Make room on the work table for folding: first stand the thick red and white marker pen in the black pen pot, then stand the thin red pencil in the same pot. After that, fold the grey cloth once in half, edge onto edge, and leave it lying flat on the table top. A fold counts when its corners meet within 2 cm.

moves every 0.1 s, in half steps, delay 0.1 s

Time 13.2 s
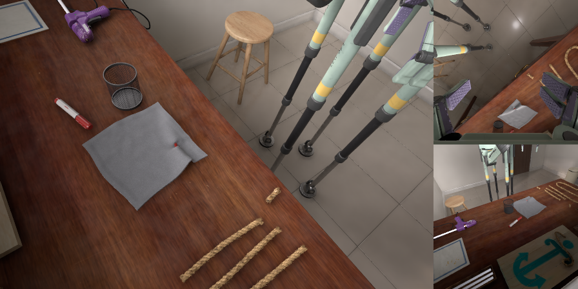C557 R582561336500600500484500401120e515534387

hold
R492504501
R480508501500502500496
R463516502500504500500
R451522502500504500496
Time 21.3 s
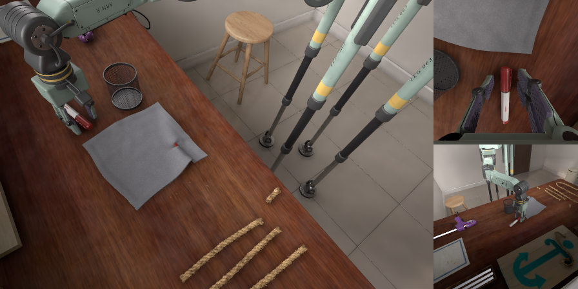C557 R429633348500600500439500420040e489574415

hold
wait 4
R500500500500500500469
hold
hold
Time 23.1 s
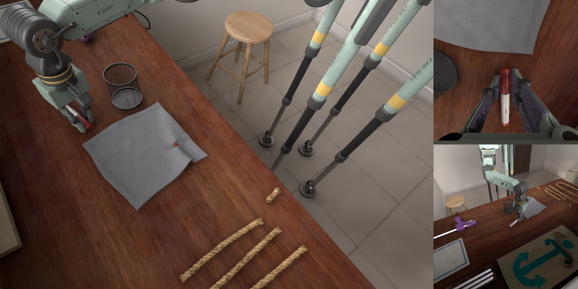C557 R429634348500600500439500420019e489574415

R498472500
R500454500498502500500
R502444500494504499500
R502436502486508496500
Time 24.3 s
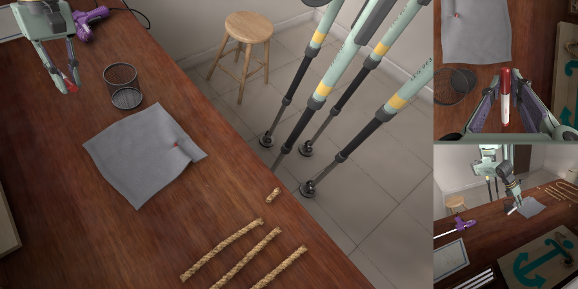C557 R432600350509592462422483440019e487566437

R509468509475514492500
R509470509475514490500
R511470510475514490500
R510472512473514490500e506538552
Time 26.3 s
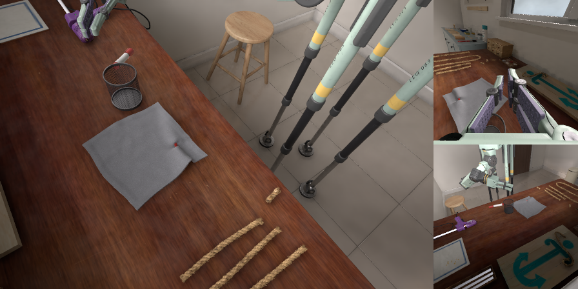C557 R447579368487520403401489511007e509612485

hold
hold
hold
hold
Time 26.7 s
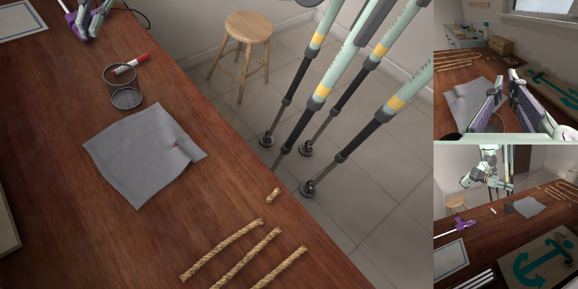C557 R445580366491527404401486506007e505606483

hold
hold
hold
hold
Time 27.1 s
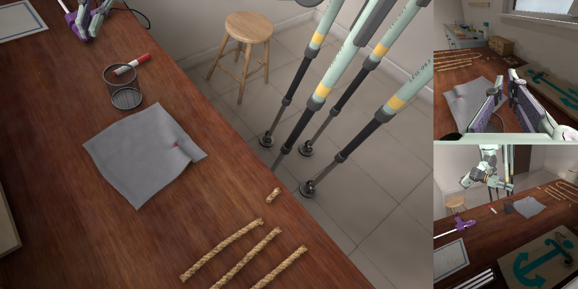C557 R445580365491528404401486506007e505606483

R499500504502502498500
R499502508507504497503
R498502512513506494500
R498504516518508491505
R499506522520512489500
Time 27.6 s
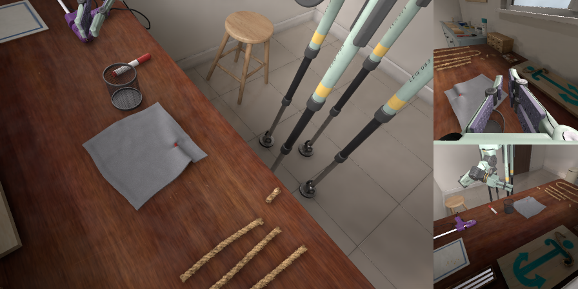C557 R445580367489534407401489508011e505600485

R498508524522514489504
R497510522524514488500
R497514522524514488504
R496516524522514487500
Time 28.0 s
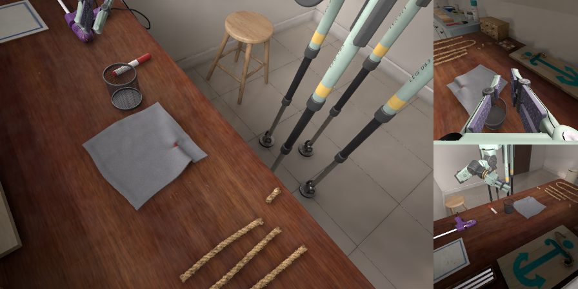C557 R444582372483551415402496517018e505588489

R498516524522512487505
R497518522524512488500
R497518520524514488504
R499518522524514488500
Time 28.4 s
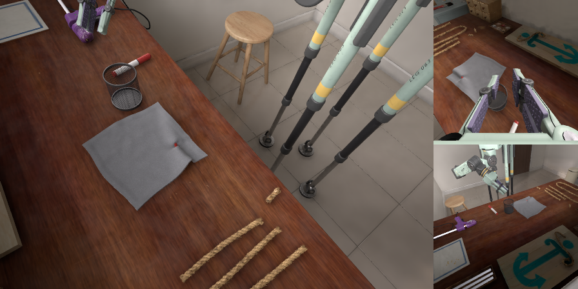C557 R444586377481566427404501526027e505577490

R499522522524512488504
R497522522524512488500
R497522520524514488504
R497520520524514488500
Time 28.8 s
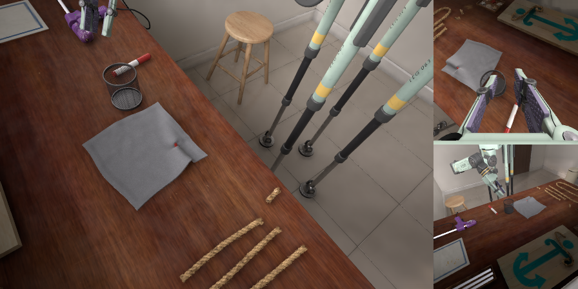C557 R443591382481579442407505536033e504568488

R497522522524514488500
R497526522524514488500
R497530522522514487503
R499534522522512487500
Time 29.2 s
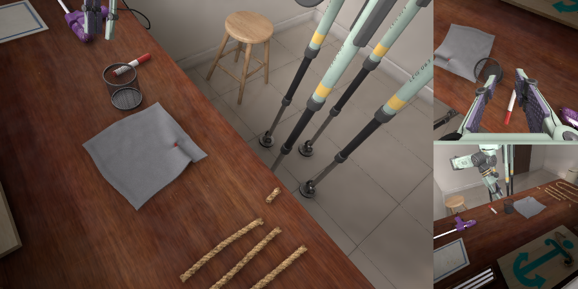C557 R442596387484590459412506547036e502561484

R499538522524512488500
R497542520524514488500
R497546520524514488504
R497548520524514488500
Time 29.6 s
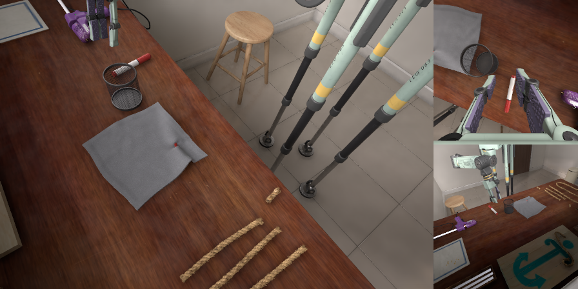C557 R442605391490597477418505557039e500558478

R497550520524514488500
R497546518522512489500
R498540516518510491500
R498532512513508494500
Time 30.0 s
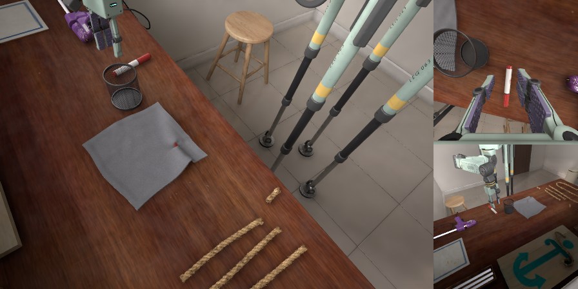C557 R441615395498600494424502565042e496558471

R499522508511504496505
R499510504
hold
hold
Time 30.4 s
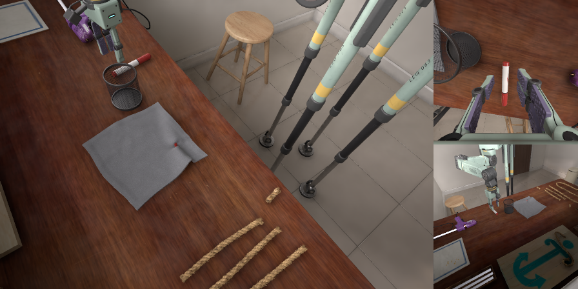C557 R441619397500600500426500567047e495558469

R500500500500500500497
hold
hold
R502506500
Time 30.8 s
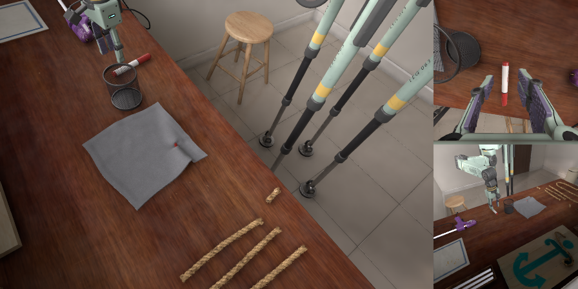C557 R441619397500600500426500567044e495558469

R502512500500502500497
R502520502
R502526502500502500497
R502532502
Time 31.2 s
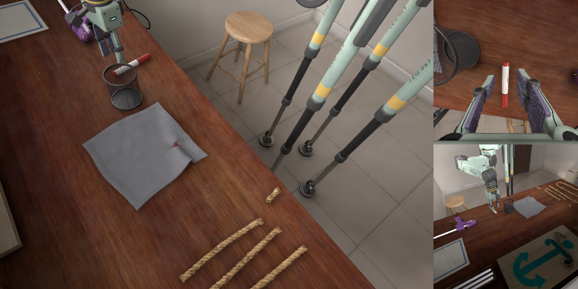C557 R441622397500600500427500568040e495560470

R502534502500502500500
R502532502
R502528502498502500497
R502522502
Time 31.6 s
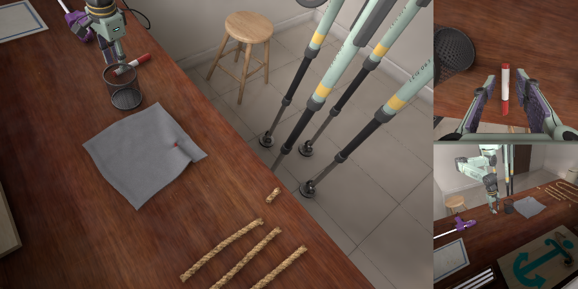C557 R442629398501600500427500569038e495563471

R500514500500502502500
R500506498
R500502500
hold
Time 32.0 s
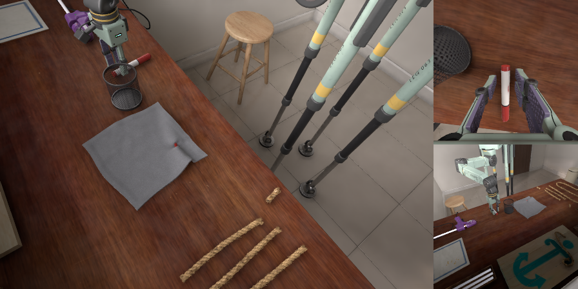C557 R442632398500600500428500570036e495564471

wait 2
R500502500
R500504500
R500504500
R500504500
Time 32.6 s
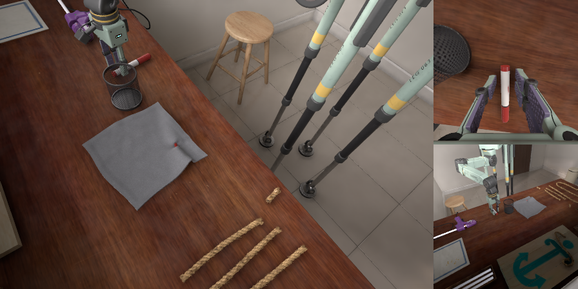C557 R442632398500600499428500570036e495564471

R502506500
hold
R500504500
R500504500
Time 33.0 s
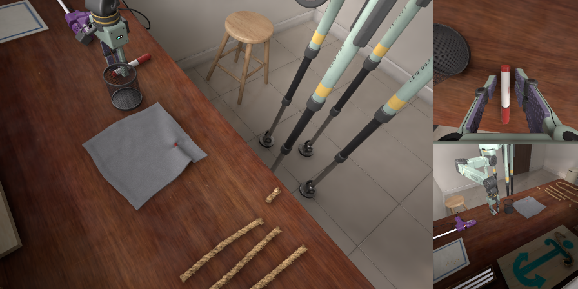C557 R442633398500600499428500570036e495565471

R500504500
R500504500
R500504500
R500504500
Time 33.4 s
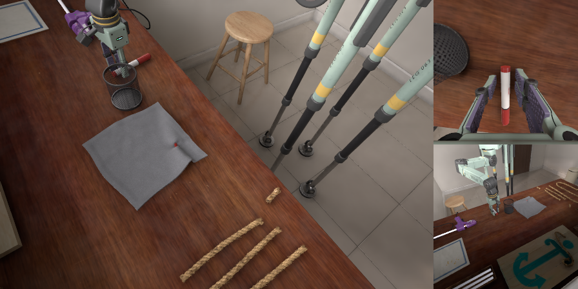C557 R442634398500600499428500570036e495565471

R500506500
R500506500
R500500500
hold
hold
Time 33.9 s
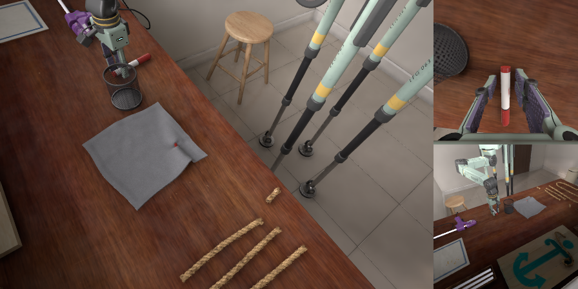C557 R442634398500600500428500570036e495565471

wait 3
R500500500500500500484
hold
R498502500
hold
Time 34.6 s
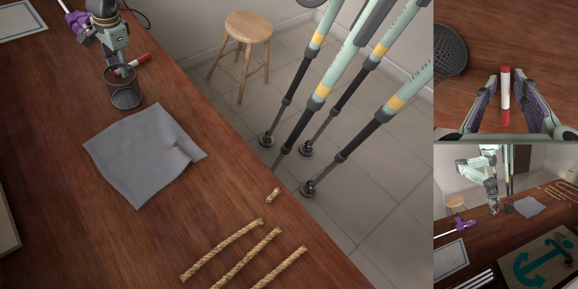C557 R442634398500600500428500570025e495565471

hold
hold
R500500500500500500490
hold
hold
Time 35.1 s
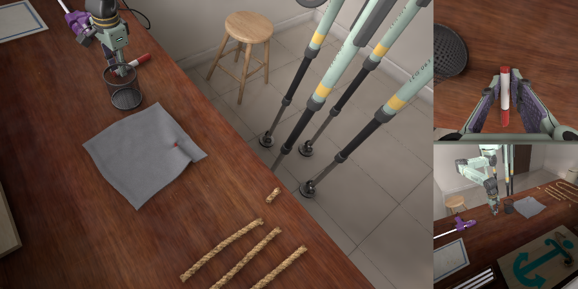C557 R442635398500600500428500570016e495565471

R500500500
hold
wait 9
R500496500
R500492500
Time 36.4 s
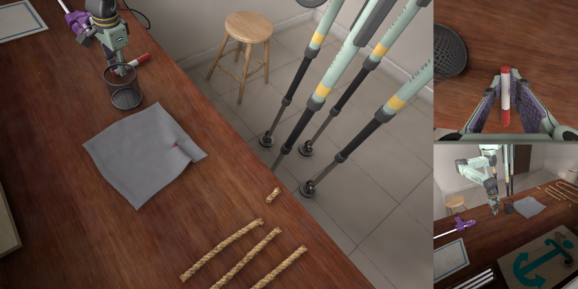C557 R442634398500600500428500570016e495565471

R500484500
R502480500
R502476500
R500474500
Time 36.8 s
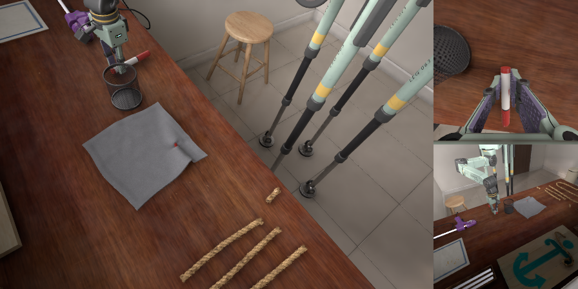C557 R442631398500600500428500570016e495563471

R498472500
R500478500
R500484500500500498500
R500490500
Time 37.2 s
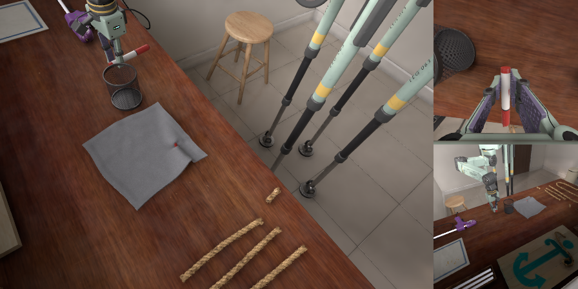C557 R442626398500600500428500570016e496561471

hold
R500498500
hold
hold
R500490498497500504500
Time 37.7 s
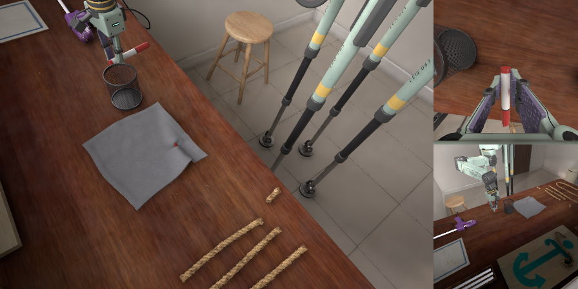C557 R442625398501600500428501570016e496561471

R501480496493498505500
R503470496489498508500
R501462496486498510500
R501452492482498513500
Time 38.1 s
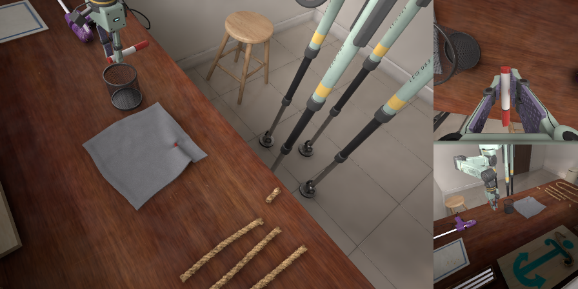C557 R442620397495600494428501569016e498559475

R504448490480496513500
R504450490479496515500
R504454490479498515500
R504454488479498515500
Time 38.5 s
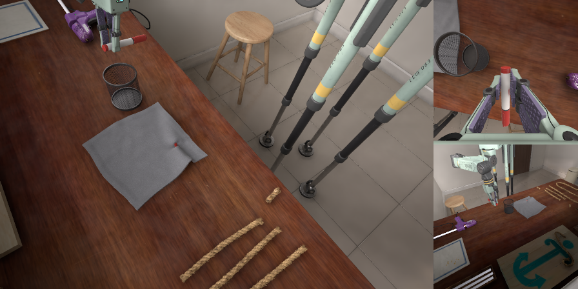C557 R443609395485597479426503567016e503557484

R504456488479496515500
R504460488479496515500
R504466490480496513500
R504468490479496515500
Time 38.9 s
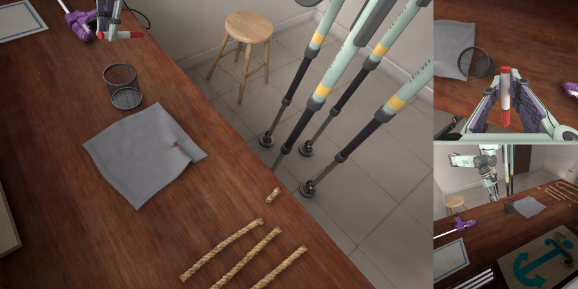C557 R444599393475590464424504564016e508559491

R504468488477496515500
R504468486477496515500
R504470486479496515500
R506472487479496515500
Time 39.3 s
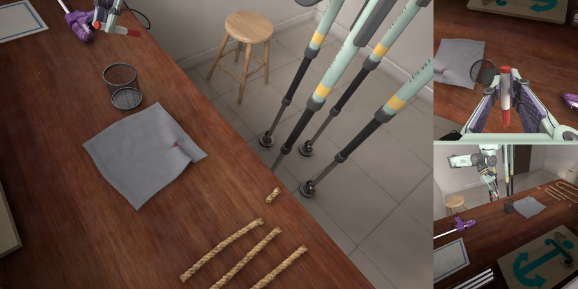C557 R445592390467580450421506561016e512564497

R506472487479498515500
R504474486479498515500
R504476484479496515500
R506478485479496515500
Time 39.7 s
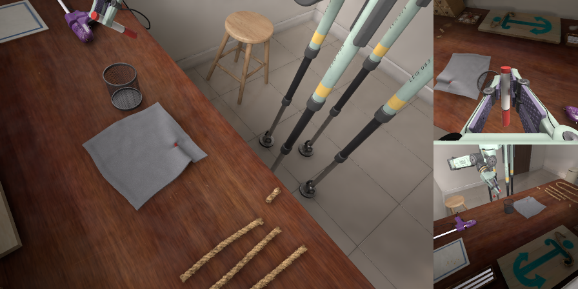C557 R446587387459567438419506559016e515570501

R506480485477496517500
R506484485477496517500
R508488485479496515500
R508490485479496515500
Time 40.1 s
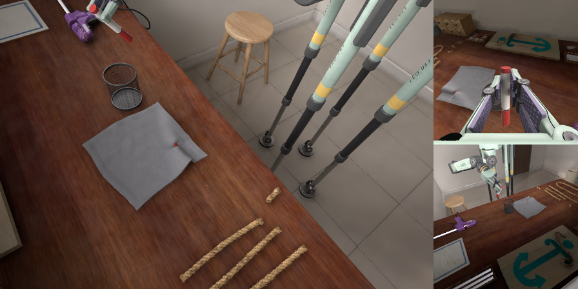C557 R447583384454551427417505556016e518580504

R507492483479496515500
R507494483479498515500
R509496483479498515500
R511494483479496515500
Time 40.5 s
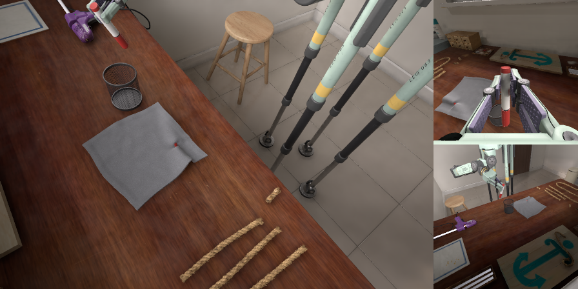C557 R449581380451533419415504553016e520591505

R511494481479496515500
R511496481479496515500
R511496481479496515500
R509498481482498513500
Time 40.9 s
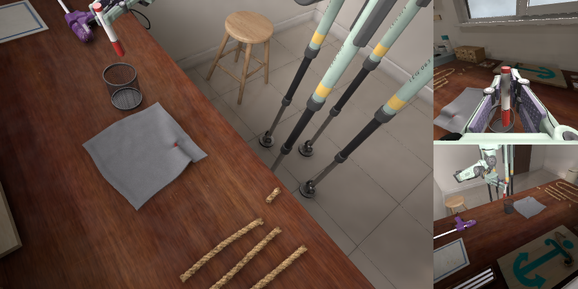C557 R451580376451515414413502550016e522604502

R509498483484498512500
R506498487489498508500
R505500491491498507500
hold
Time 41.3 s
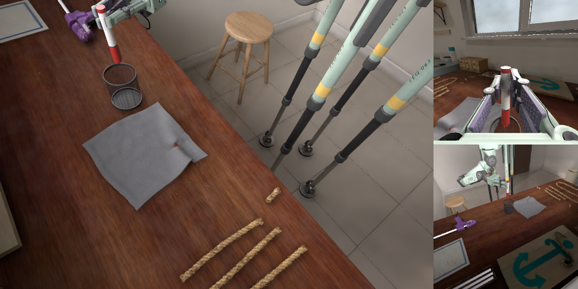C557 R453579373451502413413500549016e523613499

hold
hold
R498506500
R498514500502500498500
